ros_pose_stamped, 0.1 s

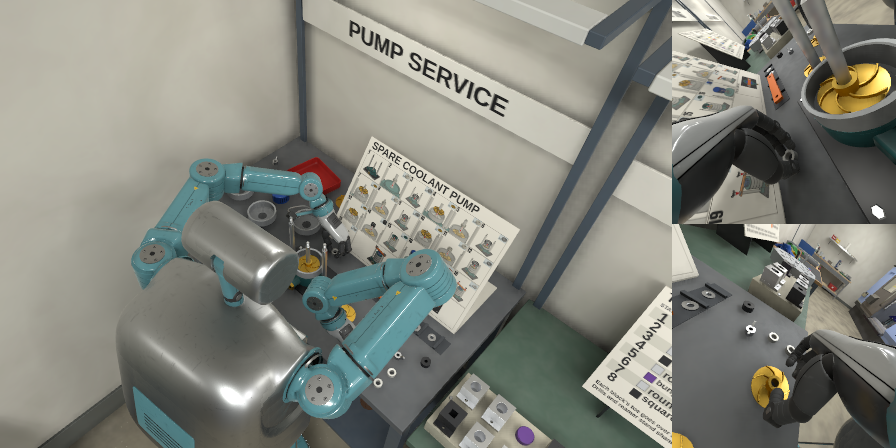R 313 -185 25, 14 -4 -99, -27 -96 0, 25, tips 17 19 107, 17 74 107, 6 43 74. L 551 63 18, 0 0 -100, 0 100 0, 15, tips 15 -31 124, 24 -60 125, 6 -61 125. Base. Camera -222 -476 1240, 53 37 -76, 60 -80 3
right_pose: {position: {x: 0.3127, y: -0.1850, z: 0.0248}, orientation: {x: 0.988, y: -0.135, z: 0.070, w: 0.009}}
right_gripper: {position: 0.0247}
right_thumb: {thumb_x: 0.0165, thumb_y: 0.0191, thumb_z: 0.1065}
right_index: {index_x: 0.0165, index_y: 0.0744, index_z: 0.1074}
right_middle: {middle_x: 0.0063, middle_y: 0.0433, middle_z: 0.0741}
left_pose: {position: {x: 0.5505, y: 0.0635, z: 0.0182}, orientation: {x: -0.002, y: -1.000, z: -0.002, w: 0.002}}
left_gripper: {position: 0.0146}
left_thumb: {thumb_x: 0.0154, thumb_y: -0.0308, thumb_z: 0.1239}
left_index: {index_x: 0.0242, index_y: -0.0598, index_z: 0.1250}
left_middle: {middle_x: 0.0064, middle_y: -0.0611, middle_z: 0.1250}
base: {forward: 0.0000, left: 0.0000, turn_left: 0.000}

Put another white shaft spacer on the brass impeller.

right_pose: {position: {x: 0.3127, y: -0.1851, z: 0.0249}, orientation: {x: 0.988, y: -0.135, z: 0.070, w: 0.009}}
right_thumb: {thumb_x: 0.0162, thumb_y: 0.0189, thumb_z: 0.1067}
right_index: {index_x: 0.0166, index_y: 0.0745, index_z: 0.1072}
right_middle: {middle_x: 0.0064, middle_y: 0.0432, middle_z: 0.0735}
left_pose: {position: {x: 0.5506, y: 0.0635, z: 0.0402}, orientation: {x: 0.007, y: -1.000, z: -0.002, w: 0.002}}
left_gripper: {position: 0.0000}
left_thumb: {thumb_x: 0.0161, thumb_y: -0.0368, thumb_z: 0.1223}
left_index: {index_x: 0.0236, index_y: -0.0568, index_z: 0.1239}
left_middle: {middle_x: 0.0063, middle_y: -0.0575, middle_z: 0.1235}
base: {forward: -0.0001, left: -0.0001, turn_left: 0.000}
